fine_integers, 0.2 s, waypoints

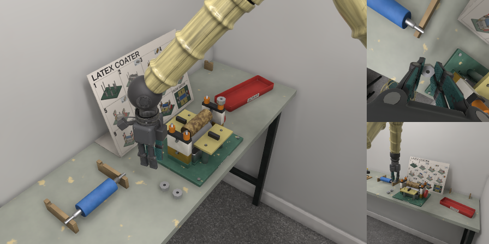R 768 -195 105, -1 -1 -100, 0 -100 1, 24. Base. Camera 432 397 792, 29 -72 -63, -93 -37 0
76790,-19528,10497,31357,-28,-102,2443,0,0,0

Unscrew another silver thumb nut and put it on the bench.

76916,-19210,6299,31142,-3977,29,0,3,2,3
